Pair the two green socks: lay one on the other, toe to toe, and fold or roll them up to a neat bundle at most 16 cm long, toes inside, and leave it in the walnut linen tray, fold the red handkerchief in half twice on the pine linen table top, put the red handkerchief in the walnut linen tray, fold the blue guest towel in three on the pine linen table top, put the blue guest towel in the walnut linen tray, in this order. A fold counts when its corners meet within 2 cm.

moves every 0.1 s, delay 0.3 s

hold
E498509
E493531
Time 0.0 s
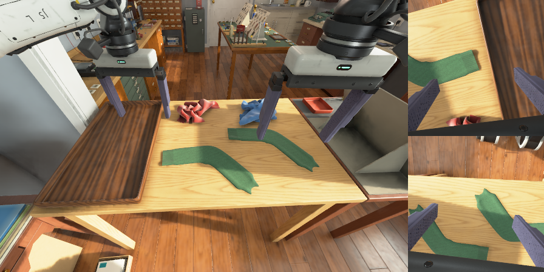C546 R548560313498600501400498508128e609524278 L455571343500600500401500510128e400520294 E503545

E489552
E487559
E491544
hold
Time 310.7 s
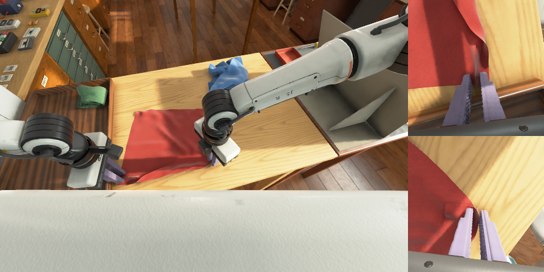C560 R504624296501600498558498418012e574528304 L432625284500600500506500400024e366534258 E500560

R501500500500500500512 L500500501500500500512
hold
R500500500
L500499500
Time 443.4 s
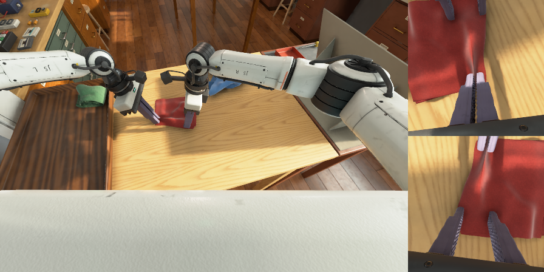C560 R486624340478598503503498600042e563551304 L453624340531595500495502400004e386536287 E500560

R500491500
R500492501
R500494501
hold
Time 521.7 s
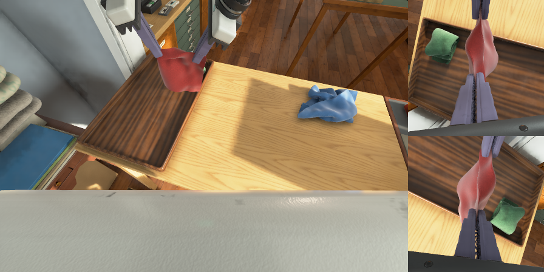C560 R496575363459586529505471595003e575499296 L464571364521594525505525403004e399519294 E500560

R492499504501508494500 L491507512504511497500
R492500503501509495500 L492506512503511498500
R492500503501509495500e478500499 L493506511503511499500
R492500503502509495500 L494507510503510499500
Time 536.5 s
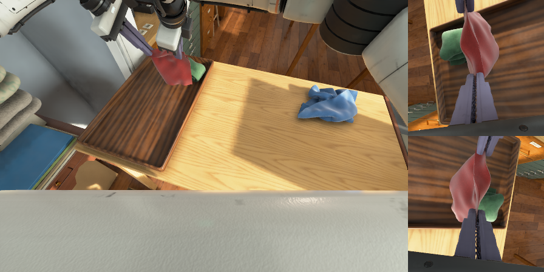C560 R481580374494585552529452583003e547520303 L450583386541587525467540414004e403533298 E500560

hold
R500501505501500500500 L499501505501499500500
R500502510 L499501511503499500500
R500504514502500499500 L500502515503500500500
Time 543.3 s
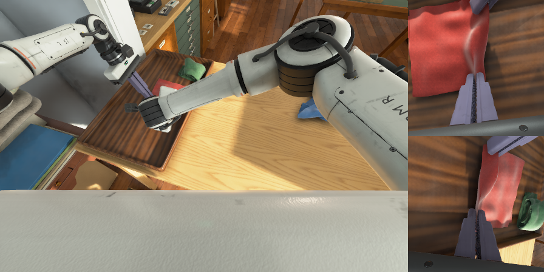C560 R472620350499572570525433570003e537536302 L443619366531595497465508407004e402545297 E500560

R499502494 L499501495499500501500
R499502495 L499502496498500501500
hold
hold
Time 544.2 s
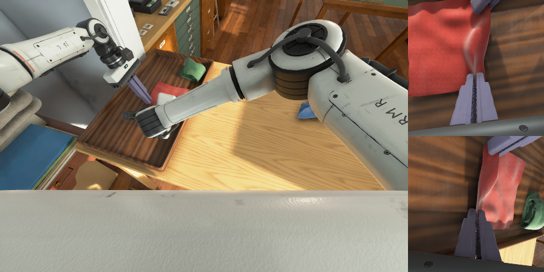C560 R472621346500571571524432569003e535537302 L442621362530595493465505406004e401546296 E500560

R500501500
hold
hold
R500499500
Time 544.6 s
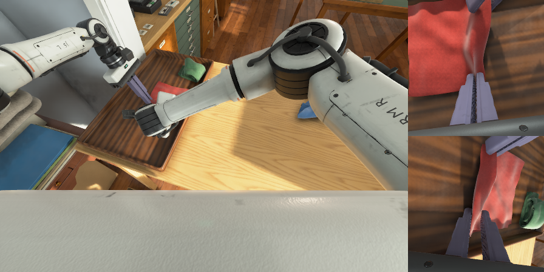C560 R472620347500571570525432569011e535537302 L442621362530595494465505406004e401545296 E500560

R500496498
R500493495
R500493493
R500494492
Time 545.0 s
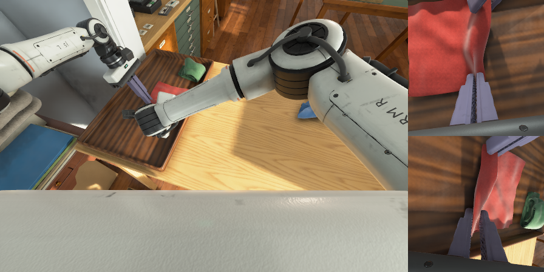C560 R472620347500571570525432569013e535537302 L442621362530595494465505406004e401545296 E500560

R500494493
R499494492
R499493492
R499493492
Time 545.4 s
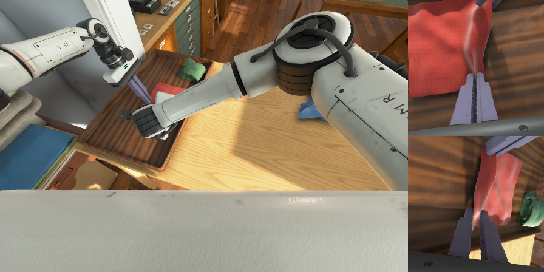C560 R472617344500571570525432569013e536535302 L442620362530595494465505406004e401545296 E500560

R502490493500500500500
R503487491
R504485491
R504485491
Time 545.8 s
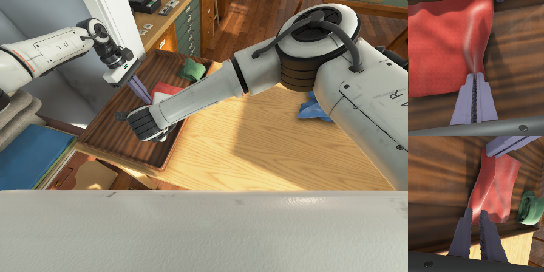C560 R471614340500571570525432569013e536533302 L442621362530595494465505406004e401545296 E500560

R505485491
R504486491
R502492495
R501497499
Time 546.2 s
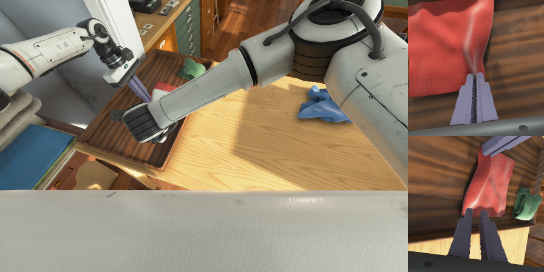C560 R473608336500571570525432569013e538529303 L442621362530595494465505406004e401545296 E500560

hold
R500500500
hold
hold
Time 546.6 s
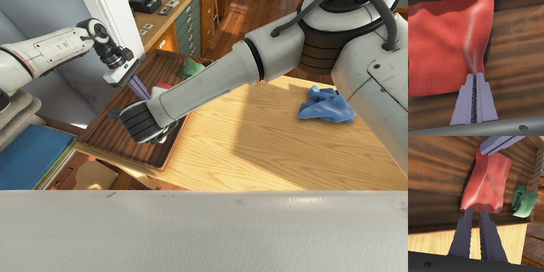C560 R474605334500571570525432569013e539526303 L442621362530595494465505406004e401545296 E500560

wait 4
R504500502498497504500
R508499504497495508500
R512497506497495509500
R513496506496495509500
R514496507496494509500e542494502
R516496508496494510500
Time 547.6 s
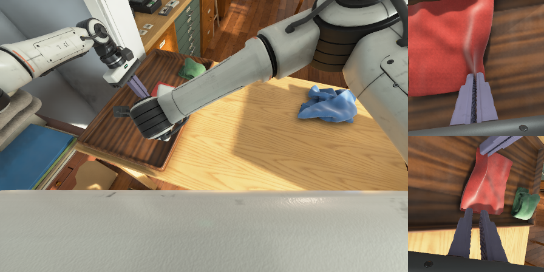C560 R476605335494573568526435571013e546526304 L442621362530595494465505406004e401545296 E500560

R517497508496495509500 L500500500
R518498508496495509500
R518498508496494509500
R517498509496494509500
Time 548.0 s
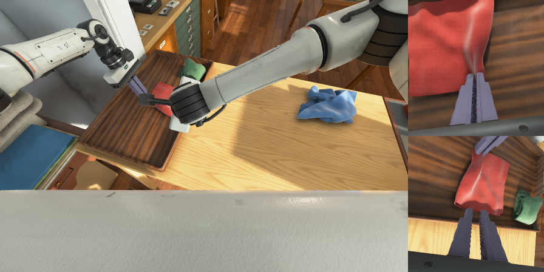C560 R482604338477574563529443577013e564525305 L442621362530595494465505406004e401546296 E500560

R517500510497495510500
R517503510497496511500
R518506511497496511500
R518508512497496511500
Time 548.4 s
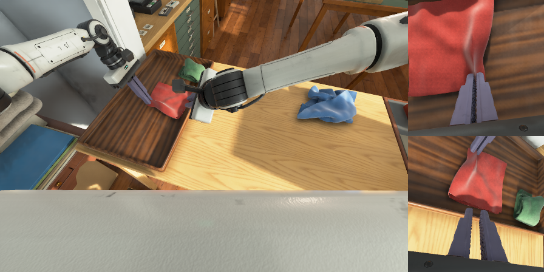C560 R490603342462574556529452583013e582526301 L442621362530595494465505406004e401546296 E500560

R519509512497497512500e523506487
R519510511496497512500
R517509511497496511500
R515508510497496511500
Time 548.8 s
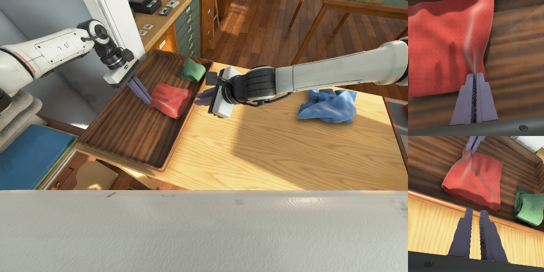C560 R498606347447568550531460586013e597530295 L442621362530595494465505406004e401546296 E500560

R513507508497496512500
R510505507497497511500
R505502504499498506500
R501500501500499502500
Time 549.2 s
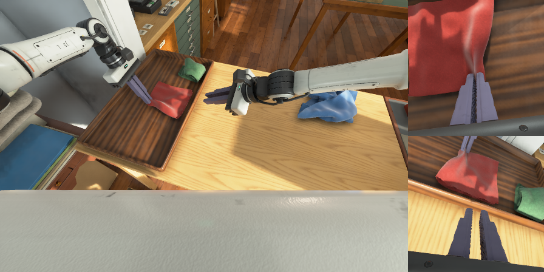C560 R506610352434560544532470590013e602529292 L442620362530595494465505406004e401545296 E500560

hold
hold
hold
hold
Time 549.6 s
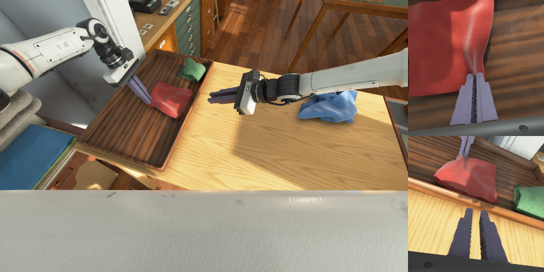C560 R509612354426554540532476592013e601527293 L442621362530595494465505406004e401545296 E500560

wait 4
L500502500500500500514
L500504500500500500506
L500503499
L499502498500500500510
hold
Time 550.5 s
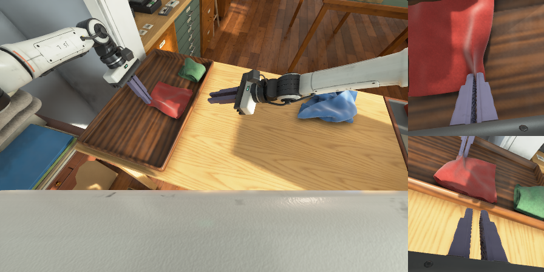C560 R509612354426554540532476592013e601527293 L442621362530595494465505406004e401546296 E500560

L499500499500500500509
L499500498
L499500497500500500503
hold
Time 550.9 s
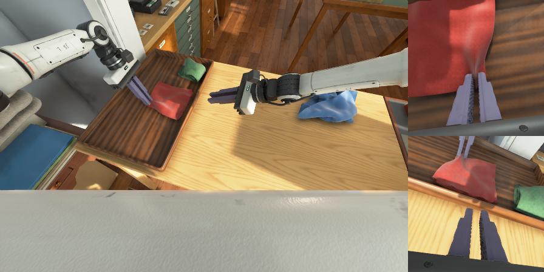C560 R509612354426554540532476592013e601527293 L442622362530595494465505406009e401546296 E500560

L499500498500500500504
L499500498
L499500498500500500504
L499500498
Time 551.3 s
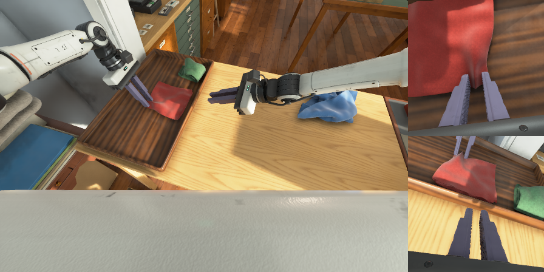C560 R509612354426554540532476592013e601527293 L442622361530595494465505406021e399546295 E500560

L499500498500500500504
L499500498
L500500497500500500504
L500500497
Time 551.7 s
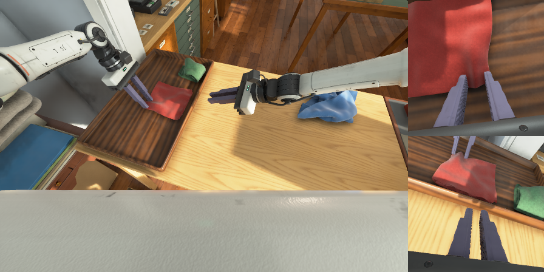C560 R509612354426554540532476592013e601527293 L441622360530595494465505406029e398546294 E500560

hold
L499500499
hold
L500498500
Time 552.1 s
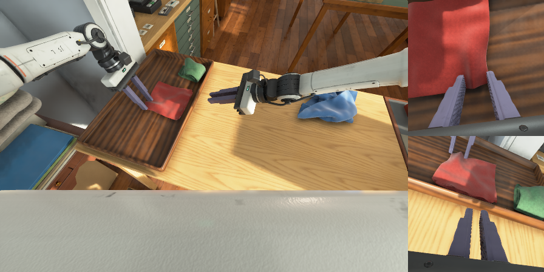C560 R509612354426554540532476592013e601527293 L441622359530595494465505406037e397546294 E500560

L501496500500500500503
L501493500
L500491499
L500489499
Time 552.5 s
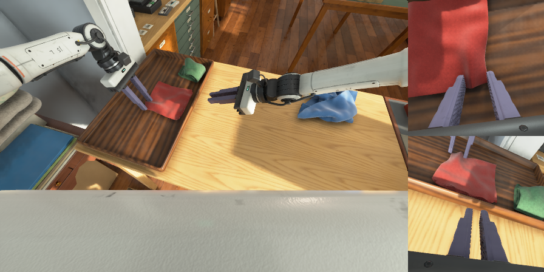C560 R509612354426554540532476592013e601527293 L441621359530595494465505406037e397546293 E500560

L500486499
L501482499
L503481500
L503483499
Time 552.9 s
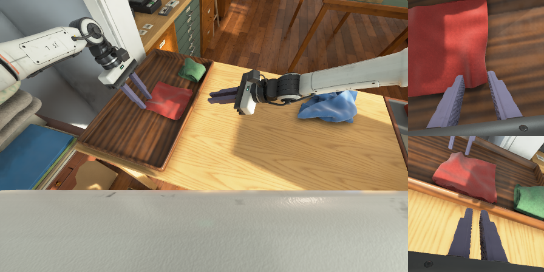C560 R509612354426554540532476592013e601527293 L441618358530595494465505406040e396544293 E500560

L502487499
L501493499
L500498500
hold
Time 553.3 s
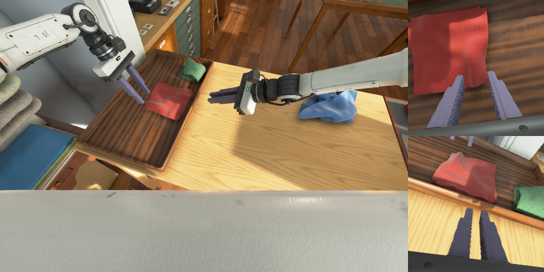C560 R509612354426554540532476592013e601527293 L442610358530595494465505406040e395541293 E500560

hold
L510500507501500500500
L519501515503500500500
L524501518503500500500
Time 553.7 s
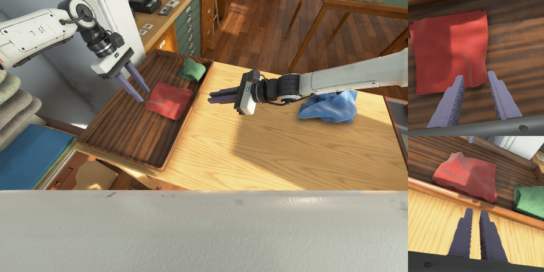C560 R509612354426554540532476592013e601527293 L442608358530595494465505406040e394540293 E500560

L524500518503500501500
L523500518504500501500
L522500517504500500500
L522500517504500500500
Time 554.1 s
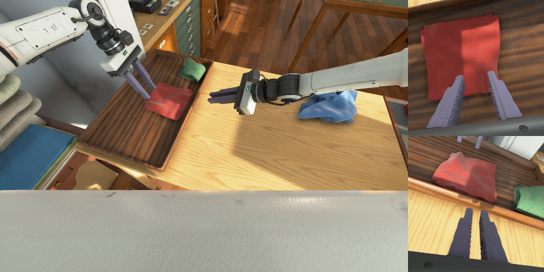C560 R509612354426554540532476592013e601527293 L449608363530595496465508407040e400540296 E500560

L522499517504500501500
L523499517503500501500
L523499518503500500500
L524500518504500500500
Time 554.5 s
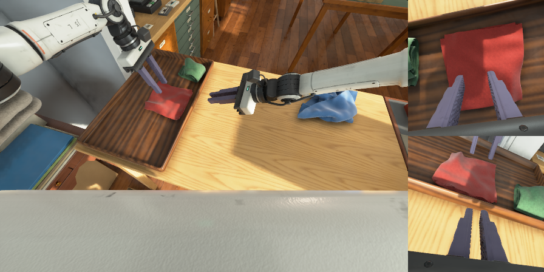C560 R509612354426554540532476592013e601527293 L459608370530595501465512407040e410540301 E500560

L523500517504500500500
L524500517504500501500
L522500516504500501500
L514500510
